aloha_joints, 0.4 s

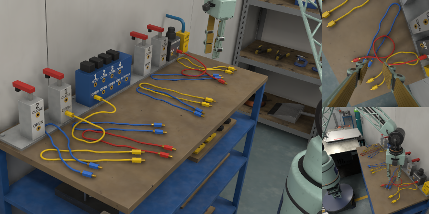R joints 40 41 89 0 49 80, 683 -549 123, 1 0 -100, 86 -51 1, 49. Torso joints 128. Base. Camera -28 1145 823, 42 -77 -48, -85 -52 9
[0.700, 0.724, 1.557, 0.002, 0.854, 1.401, 0.28, 0.128, 0.000, 0.000, 0.000]

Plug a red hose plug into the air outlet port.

[0.713, 0.685, 1.686, -0.005, 0.768, 2.062, 0.28, 0.128, 0.000, 0.000, 0.000]
